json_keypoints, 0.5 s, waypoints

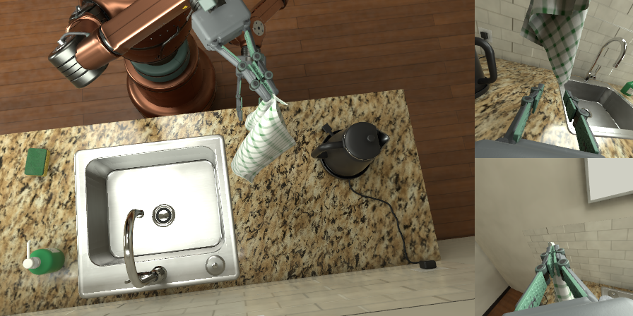R 733 -225 1577, 94 -29 -17, -30 -95 0, 2. L 652 -139 1069, 60 -77 -24, -79 -61 0, 49. Camera 852 -467 2238, -12 16 -98, 79 62 0
{"right": {"points": [620.6, -190.1, 1597.9, 736.6, -215.0, 1577.1, 730.1, -235.8, 1577.1]}, "left": {"points": [580.1, -47.2, 1098.1, 624.1, -160.5, 1069.0, 678.9, -117.8, 1068.9]}}

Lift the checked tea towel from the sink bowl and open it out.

{"right": {"points": [610.7, -221.0, 1598.4, 728.0, -204.2, 1577.3, 729.2, -224.1, 1577.3]}, "left": {"points": [570.4, -65.2, 1066.6, 613.0, -181.2, 1048.2, 668.8, -139.9, 1048.2]}}
